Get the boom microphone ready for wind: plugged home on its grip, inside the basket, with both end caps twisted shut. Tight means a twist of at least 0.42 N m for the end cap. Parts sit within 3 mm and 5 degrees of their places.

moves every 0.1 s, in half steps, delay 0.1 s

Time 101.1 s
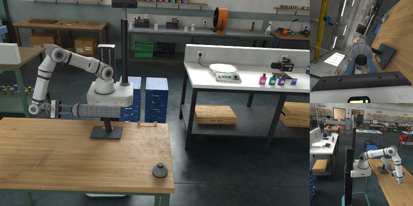C527 R377691581600499501501589454032e349610613

R501500501513500499500
R500500500500500500500
hold
hold
hold
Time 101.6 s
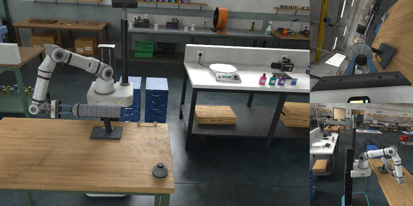C527 R377691581600499501501590456032e349610613

hold
hold
R500500500503500500500
R500500500504500502500
R500500500504500502500
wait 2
R500500500504500502500
R500500500507500502500
R500500500507500502500
R499500501510500502500
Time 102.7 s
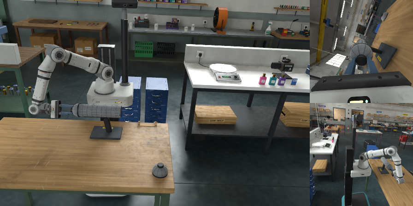C527 R377691581600499501501590457032e349610613

hold
hold
R499502501503500500523
hold
hold
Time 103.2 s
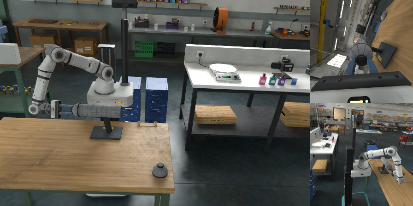C527 R377691581600499501501592460032e349610613

hold
R500498500500500500500
hold
hold
hold
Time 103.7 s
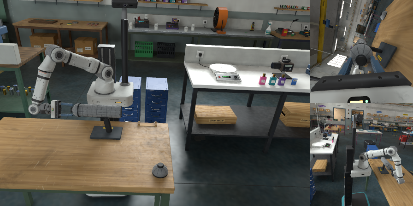C527 R377691581600499501501592460055e349610613

R484500501
R469498499
R459492497500500506500
R458484493498500513500
R461472488497498523500
R464464485498496527500
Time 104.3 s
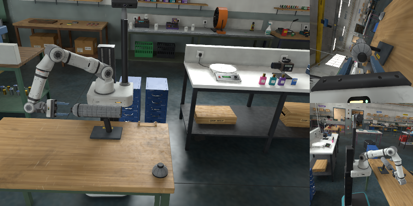C527 R369689580600503501497592460055e347609615

R468460484496496531500
R471460481496498531500
R475462477496498531500
R475468474496496531500
R477480470498496532500
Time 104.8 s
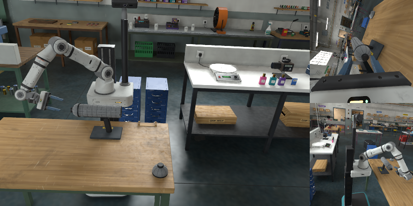C527 R361680576596529503475587457055e353598621

R477490467496496534500
R478496465495498532500
R480502464496498531500
R478504463496496531500
R477504461498496532500
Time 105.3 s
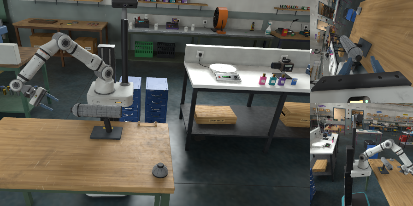C527 R355677567583555505453575454055e359592621

R477504464496496534500
R476504465495498532500
R473504465495498532500
R474502464496498531500
R474502464498496532500
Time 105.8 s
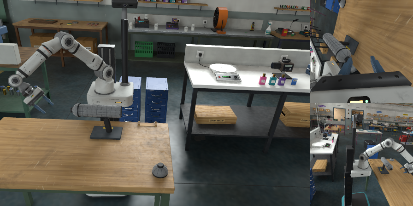C527 R349678558564577505435558450055e363590619

R474504464496496534500
R473504465496496534500
R474504467495498532500
R474502464495498532500
R476502463495496532500
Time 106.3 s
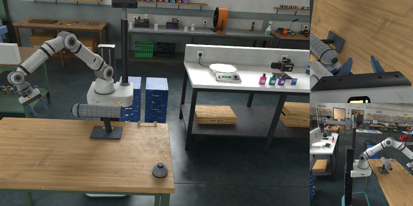C527 R342679549540592504423536446055e368589617

R474500461498496532500
R474500464498498532500
R476500465496498531500
R481500471495496527500
R484498477498498521500
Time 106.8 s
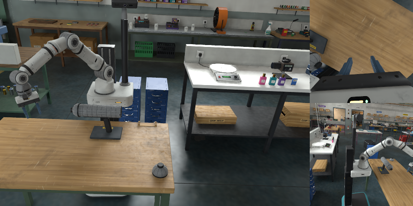C527 R336680539512599502418512444055e373589614

R486498480498498516500
R493500487498500510500
hold
hold
hold
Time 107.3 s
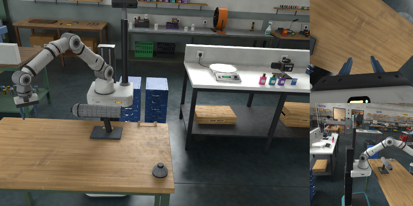C527 R333680535500600501418501443055e375590612

hold
B501500505
B503500514
B506500527
R501500499 B508501542
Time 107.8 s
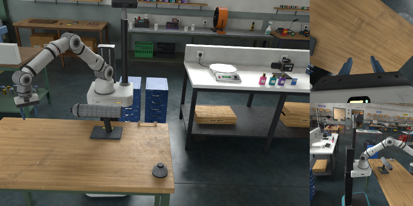C527 R334679534500600501418501442055e375590612

B510501555
R503500500500498500500 B511502568
R501500501 B515504579
R506502497 B516505589
B516506598
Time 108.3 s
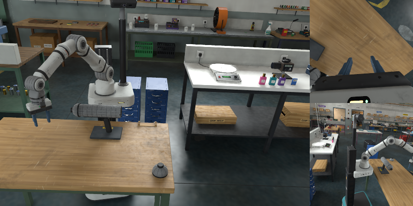C527 R361680518500600501430501429055e387590602

R500498500 B517508602
B519512599
B520513595
B519514595
B521519588
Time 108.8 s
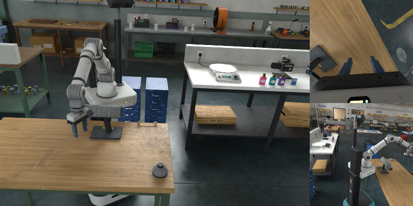C527 R413680502500600501453501412055e414590590

B522523582
B521523583
B520525581
B519529570
B516530561
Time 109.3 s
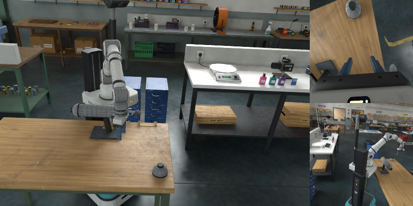C527 R470679501500600501483501401055e443590585

R499500501 B513532552
R494500500 B511535537
R497500500 B509537524
R497500500 B506538515
B503539504
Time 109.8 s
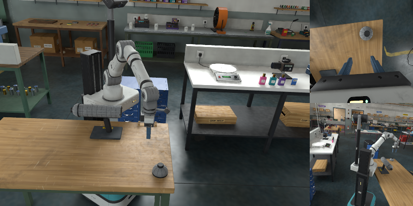C527 R502680507500600501500501400055e461590585

hold
R497498500500502500500
hold
hold
hold
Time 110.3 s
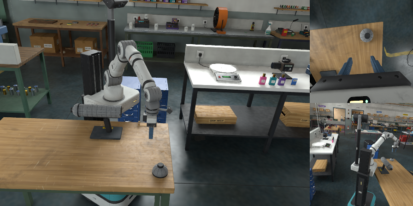C527 R503680506499600501500501400055e463590585

hold
R500500500
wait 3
R506508497 B500500500
R512518492
R523530487
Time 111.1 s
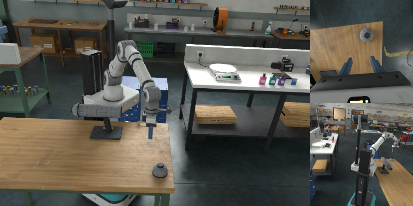C527 R502680506500600501499501400055e464590584

R529536484500498500500
R533542483
R536548480
R537550478
R535548478
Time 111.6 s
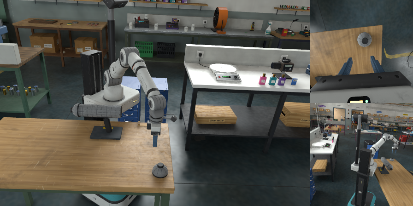C527 R509690501499600501500501400055e469599578

R530546482500498500500
R526548484
R519550485
R512554486
R504552493
